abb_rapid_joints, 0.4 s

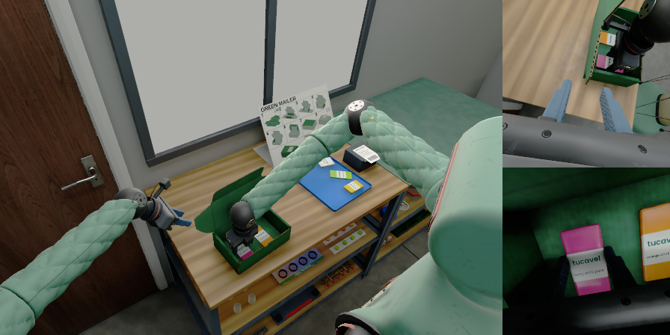R joints 87 22 -116 110 70 -65 90, 641 41 20, 11 0 -99, 8 -100 0, 49. L joints 94 60 -107 112 118 -47 -50, 719 205 221, 3 -65 -76, -100 -7 2, 40. Torso joints 759. Base. Camera 50 389 1022, 62 -42 -66, -56 -83 0
T_ROB_R: MoveAbsJ [87.4,22.0,-116.4,109.9,70.3,-65.3,89.6], vmax, fine, tool0;
T_ROB_R: g_MoveTo 48.9;
T_ROB_L: MoveAbsJ [94.3,60.2,-106.7,111.7,118.0,-46.9,-49.5], vmax, fine, tool0;
T_ROB_L: g_MoveTo 40.4;
Set_torso [758.5];
Set_base [0.0,0.0,0.0];

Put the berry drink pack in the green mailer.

T_ROB_R: MoveAbsJ [87.4,22.0,-116.3,109.7,70.4,-65.2,89.4], vmax, fine, tool0;
T_ROB_R: g_MoveTo 38.9;
